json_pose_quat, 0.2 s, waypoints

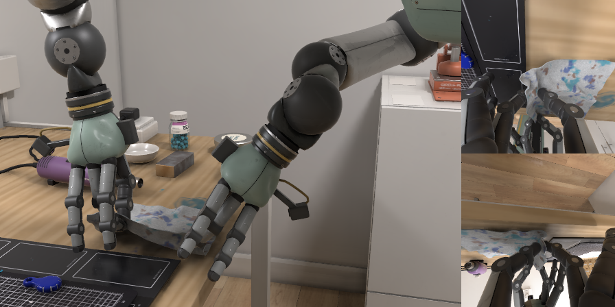R 254 332 27, 28 59 -76, -88 48 4, 0, tips 0 -4 141, 23 103 129, 0 12 148, -23 103 129. L 324 415 45, -16 -13 -98, 70 -71 -2, 0, tips 0 8 145, 23 -77 145, 0 -7 148, -23 -78 145. Camera -371 639 366, 82 -48 -31, -50 -86 -1
{"right": {"position": [0.254, 0.332, 0.027], "rotation": [0.288, -0.473, 0.810, 0.194], "gripper": 0.000, "thumb": [0.000, -0.004, 0.141], "index": [0.023, 0.103, 0.129], "middle": [0.000, 0.012, 0.148], "ring": [-0.023, 0.103, 0.129]}, "left": {"position": [0.324, 0.415, 0.045], "rotation": [0.031, 0.919, 0.379, -0.101], "gripper": 0.000, "thumb": [0.000, 0.008, 0.145], "index": [0.023, -0.077, 0.145], "middle": [0.000, -0.007, 0.148], "ring": [-0.023, -0.078, 0.145]}}

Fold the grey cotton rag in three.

{"right": {"position": [0.254, 0.332, 0.030], "rotation": [0.285, -0.469, 0.812, 0.199], "thumb": [0.000, 0.001, 0.139], "middle": [0.000, 0.006, 0.145]}, "left": {"position": [0.325, 0.415, 0.046], "rotation": [0.026, 0.920, 0.376, -0.103], "thumb": [0.000, -0.016, 0.131], "index": [0.023, -0.078, 0.145], "middle": [0.000, 0.028, 0.124], "ring": [-0.023, -0.079, 0.145]}}
